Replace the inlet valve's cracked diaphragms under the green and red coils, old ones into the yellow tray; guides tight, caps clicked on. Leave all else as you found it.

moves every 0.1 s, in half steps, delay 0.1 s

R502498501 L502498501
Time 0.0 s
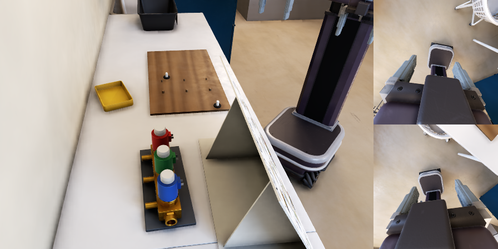C539 R584592533500600501425500566094e612483570 L644596488500600500425501566094e675482517

B500501498
B502505494
B504510488
B505516481
B507521474
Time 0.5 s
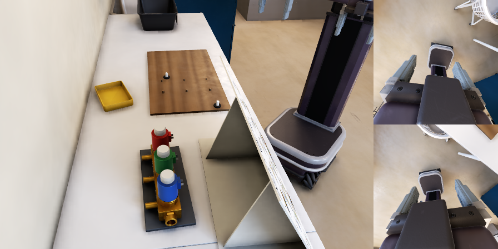C539 R583592533500600501427500569094e613483569 L642596486501600499427501568094e675482514

B509526468
B511530462
B513535456
B515539449
B517543444
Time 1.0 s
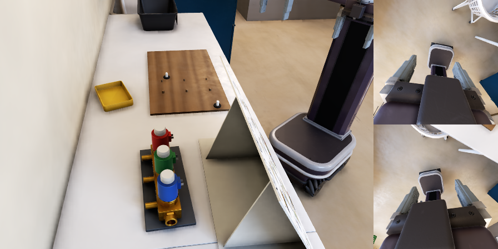C539 R584592533500600501438500579094e618483564 L635596478500600499438501578094e671482500

B518547440
B520551435
B521555431
B523558427
B524560423
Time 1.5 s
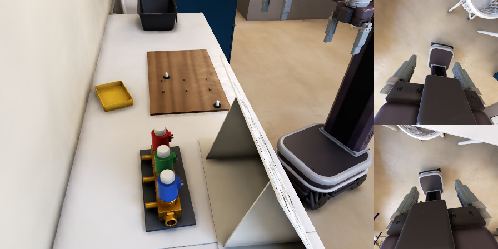C539 R585592532500600501459500591094e625483555 L621596467500600499458501591094e661483480

B525562420
B526564417
B528566415
B528567414
B528569412
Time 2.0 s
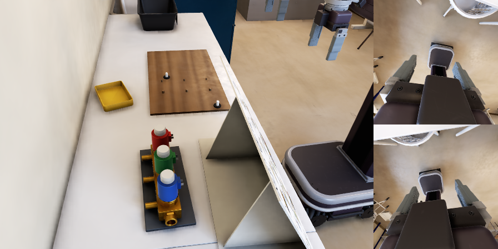C539 R585592532501600500488500599094e630483541 L600596458500600499487501599094e642483459

B529569411
B529569411
B529569411
B528568412
B528567414
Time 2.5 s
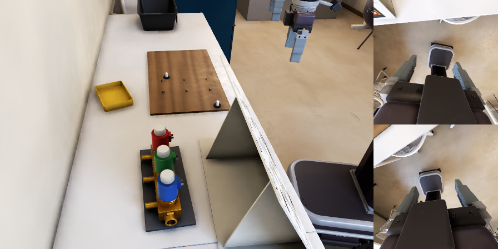C539 R585592531501600500520500598094e631483526 L576596456500600500520501598094e616483444

B527566416
B526565417
B525562420
B524560423
B523556427
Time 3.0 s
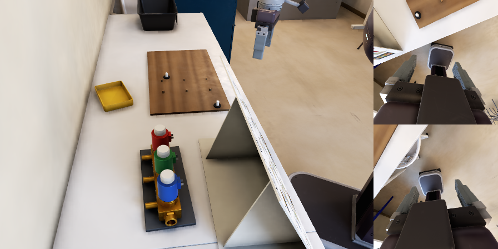C539 R585592530501600500548499588094e627483512 L554596461500600500547500588094e590483438

B522554431
B520551436
B518547440
B516543445
B515539450
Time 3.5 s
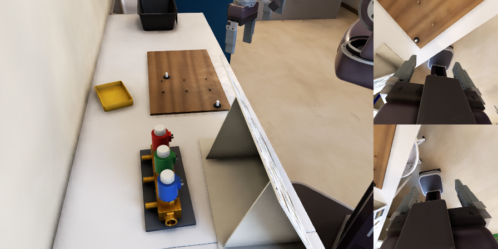C539 R584592530501600500567499574094e622483502 L539596470500600500566500575094e568482439

B513534456
B511530463
B509525469
B507520475
B505515481
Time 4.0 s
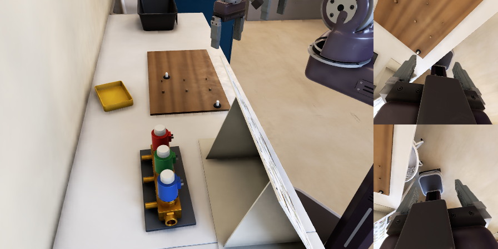C539 R584592529501600500576499565094e618483497 L531596476500600500576500565094e556482441

B503510487
hold
hold
hold
E504501
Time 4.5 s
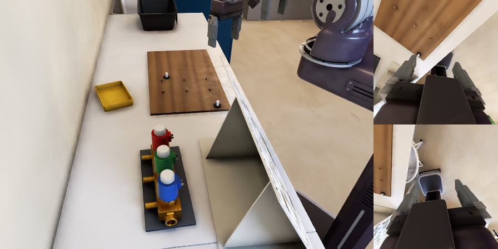C539 R584592530501600500578500563094e617483496 L531596478500600500577501564094e554482442

E522505
E550512
E584521
E615528
E638534
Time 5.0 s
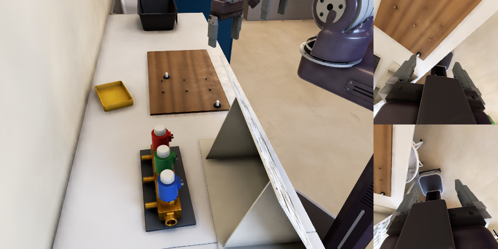C539 R584592530501600500578500563094e617483496 L531596478500600500577501564094e554482442

E651537
E653538
E644535
E623530
E593523
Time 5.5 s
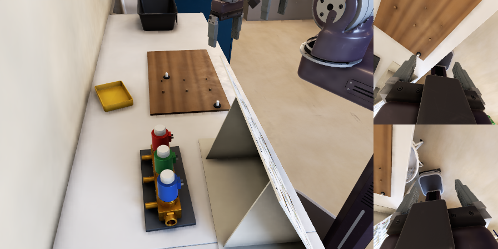C539 R584592530501600500578500563094e617483496 L531596478500600500577501564094e554482442

E558514
hold
hold
hold
hold
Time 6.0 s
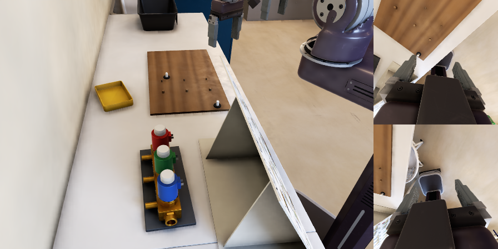C539 R584592530501600500578500563094e617483496 L531596478500600500577501564094e554482442

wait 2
B501500499
B507500499
B518500500
B526499500
B523499500
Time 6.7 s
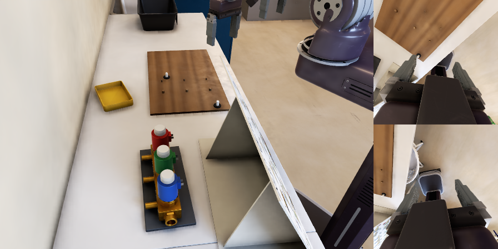C539 R581592534501600500578499563094e613483501 L527595482499600500577500564094e550482447

hold
hold
hold
hold
hold
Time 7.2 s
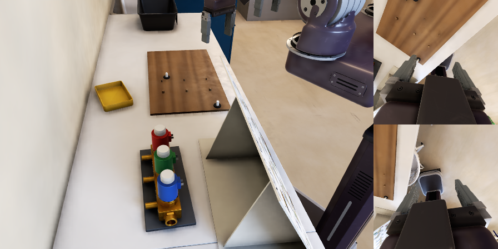C539 R580591536500600500578500563094e612482503 L526595484499600500577501564094e549482449

hold
hold
hold
hold
hold
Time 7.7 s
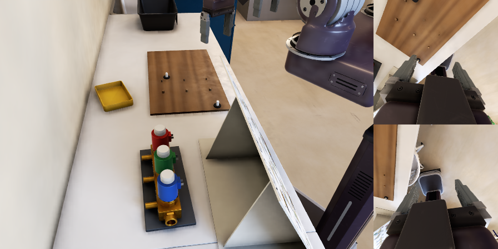C539 R579592537501600500578500563094e612482503 L525596485500600500577501564094e549482449

L496498483500498500474
L488500464500496500460
L479500435500492500460
L476498415500488500478
L471498402500484500500
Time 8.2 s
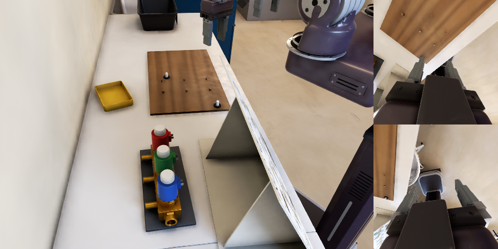C539 R579592537501600500578500563094e612483503 L521596473500600500574500568042e546480443

L470500398500480500500
L470500396498476502500
L470500398498472502500
L470500398498468502500
L470500398498466500500
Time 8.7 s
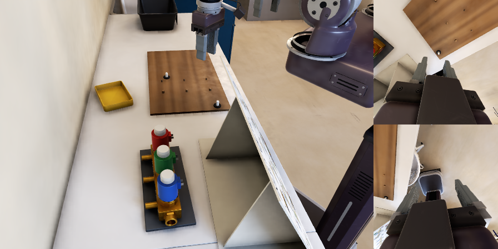C539 R579592537501600500578500563094e612483503 L512596444500600501554499584042e542477428

L468500396498464500500
L468502396498462502500
L470504396498462502500
L470504398496462500500
L468502398496464500500
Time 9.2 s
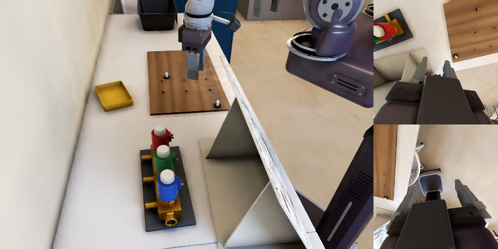C539 R579592537501600500578500563094e612483503 L505597420500600501526499597042e536477414

L468504398498464502500
L470506396498464502500
L470506398498468502500
L468508398496472500500
L468510398496476500500
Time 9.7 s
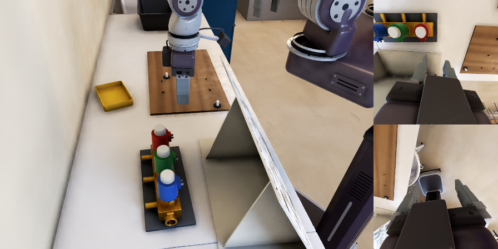C539 R579592537501600500578500563094e611483503 L496599393500600501497499600042e530481399

L468512398498480502500
L469516400498482502500
L475520417498488500500
L481522435498492502500
L488520460
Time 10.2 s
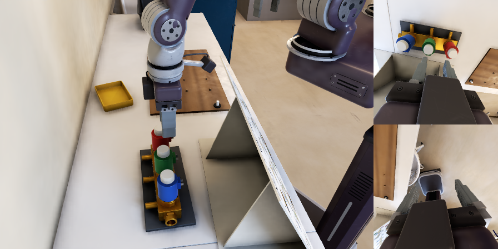C539 R579592536501600500578499563094e611483504 L489604370500600501483499599042e525488386

L496516479
L499508492498500500500
hold
hold
hold
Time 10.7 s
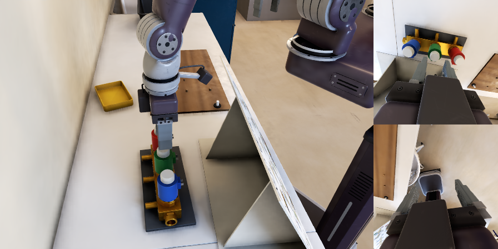C539 R579592537501600500578499563094e611483504 L488607368500600500483500598042e523491384

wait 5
L504498500
L506496501
hold
hold
hold
L500520496
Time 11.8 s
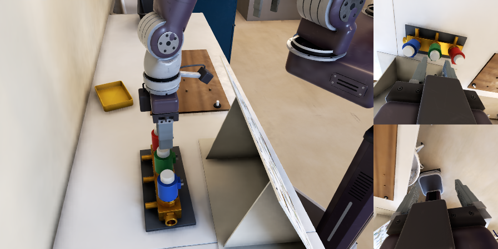C539 R579592537501600500578499563094e611483504 L488606368500600500483500598042e524490384

L499538492
L499542494
L500532498
L502516500
hold
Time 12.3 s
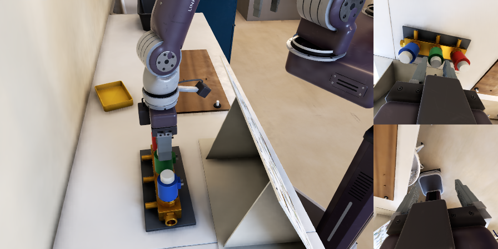C539 R579592537501600500578499563094e611483504 L488615367500600500483500598042e519497382

L504498500
hold
L502498498500500500476
hold
L504498500
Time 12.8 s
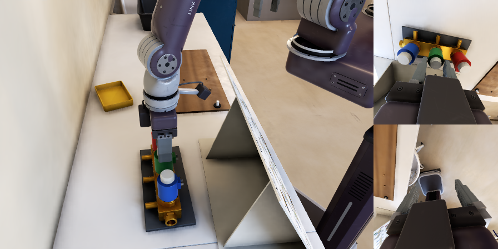C539 R579592537501600500578499563094e611483504 L488615367500600500483500598028e519497382

hold
hold
hold
L504492498
L504482498
L502464500
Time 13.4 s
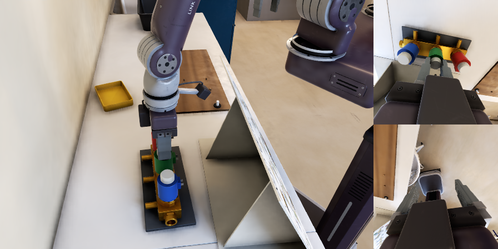C539 R579592537501600500578499563094e611483503 L488614367500600500483500598028e520496382

L498454502
L483464506
L463482510
L436500515
L417512519
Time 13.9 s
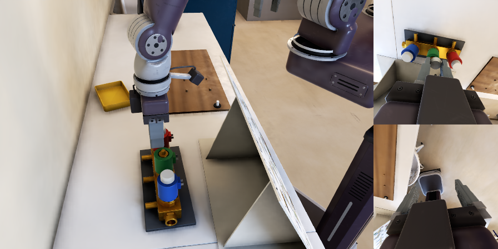C539 R579592537501600500578499563094e611483503 L480608369501600500483500598028e519494385

L413530520
L417546521
L431566518
L448582514
L467592508
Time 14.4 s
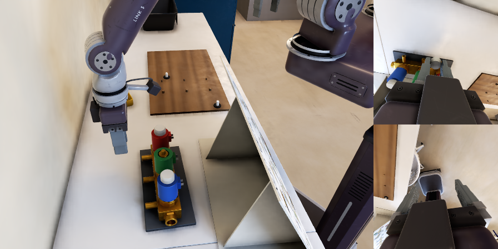C539 R579592537501600500578499563094e612483503 L460622373502600500483500598028e506513387

L479592504
L492580501
L498560500
L502538500
L504522500
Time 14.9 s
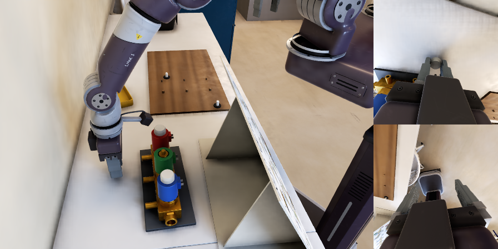C539 R579592537501600500578499563094e612483504 L457640374501600500483500598028e501530387

L504508500
hold
hold
L502500500500500500514
hold
hold
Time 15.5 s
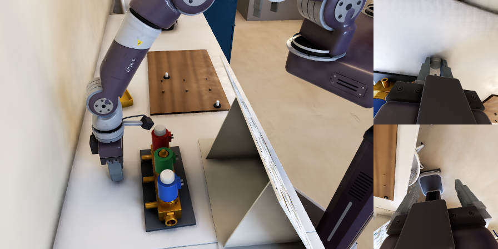C539 R579592537501600500578499563094e612483503 L457642374500600500483500598041e501531387

hold
L502486498
L504466498
L510438499
L517412496
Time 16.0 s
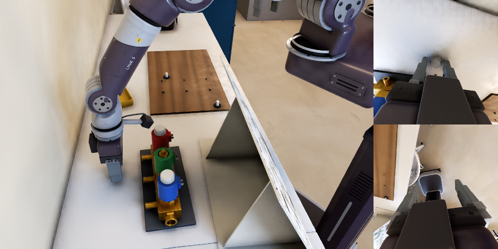C539 R579592537501600500578499563094e612483503 L458638374500600500483500598042e502525387

L531398492500500500514
L552398488
L574412484
L591432480
L597452477
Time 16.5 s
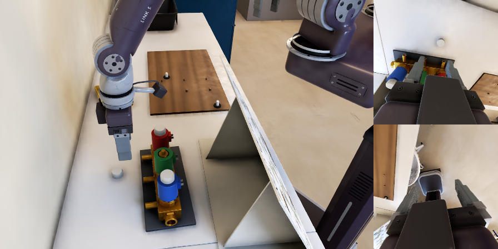C539 R579592537501600500578499563094e611483504 L472613371499600500483500598056e514501386

L591472478
L573486482
L548494489
L527498495
L512498497
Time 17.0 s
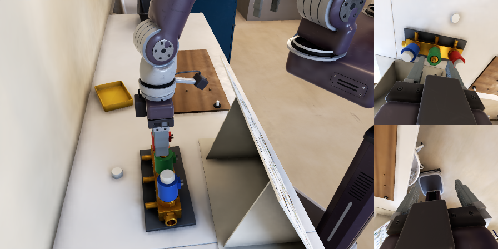C539 R579592537501600500578499563094e611483503 L487609367500600500483500598056e522493383

hold
hold
hold
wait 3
L502514500
L502530500
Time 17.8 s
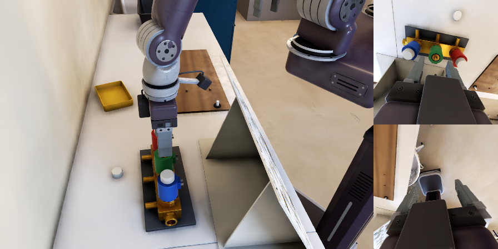C539 R579592537501600500578499563094e611483504 L488609367500600500483500598056e522493383

L504542500
L502546498
L502538498
L504526500
L504510500
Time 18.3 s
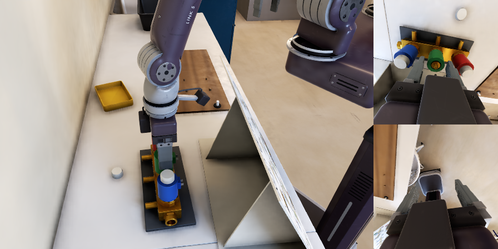C539 R579592537501600500578499563094e611483504 L488621367501600500483500598056e517501381

hold
hold
L502498500500500502476
hold
hold
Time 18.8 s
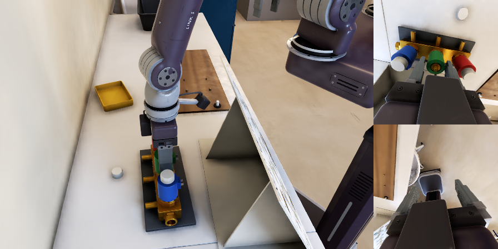C539 R579592537501600500578499563094e611483504 L488621367500600500483500598042e517501381

hold
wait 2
L502482500
L502464500
L502442500
L504430500
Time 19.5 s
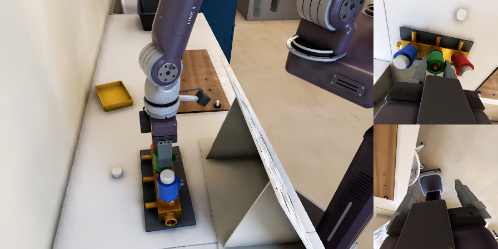C539 R579592537501600500578499563094e611483504 L488617367499600500483500598042e520496382

L502430500
L496442498
L473462493
L449486486
L428514482
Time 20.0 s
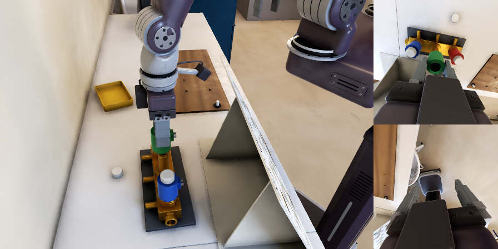C539 R579592537501600500578499563094e611483503 L484603366500600500483500598042e522491384

L418536478
L426558481
L441578485
L463592492
L477594493
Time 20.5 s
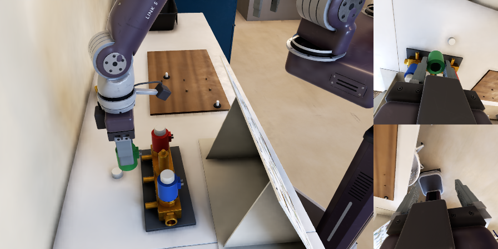C539 R579592537501600500578499563094e612483504 L466618361501600500483500598042e509512380

L488580497
L498562498
L502540500
L502522500
L502508500
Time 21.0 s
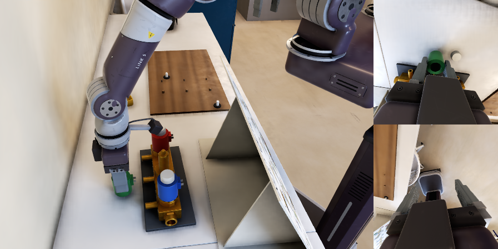C539 R579592537501600500578499563094e612483504 L463635361500600500483500598042e505524379

hold
hold
L504500500500500500514
hold
hold
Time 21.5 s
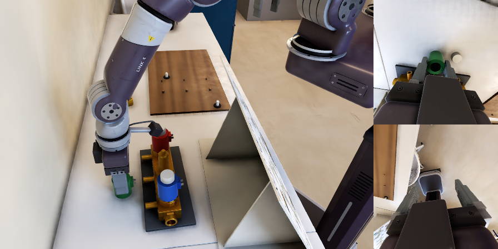C539 R579592537501600500578499563094e611483504 L463636361500600500483500598056e505525379

L502498498
L502494498
L502482500500504500500
L504466500500510500500
L506456501500526500500
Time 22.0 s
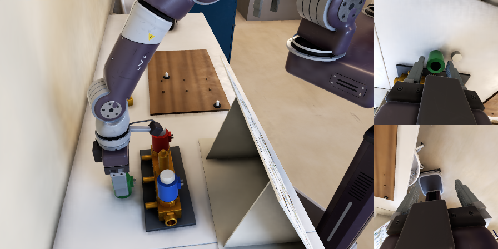C539 R579592537501600500578499563094e612483504 L464632361500600500488500599056e506522379

L508452501502548500500
L512450503502574500500
L516450502500594500503
L522454505500606500500
L526456505500610500495
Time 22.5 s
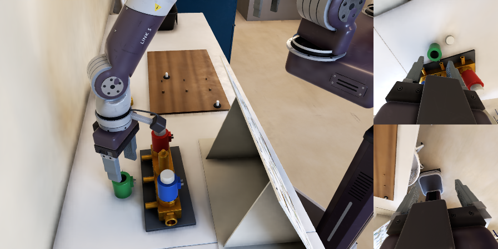C539 R579592537501600500578499563094e611483504 L466621362500600500552500585059e510511380

L530460505500610500500
L535464508500610500500
L541468509500610500500
L543472509500608500500
Re500502500 L545478509500604500500e518464504
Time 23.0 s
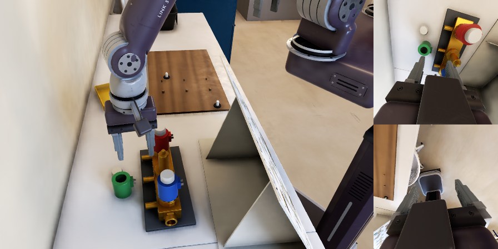C539 R579592537501600500578499563094e611483504 L475612364500600500600500502054e516500382

L547484512500598500500
L547488512500580500500
L547492510500556500500
L539494509500530500500
L530496505500512498500
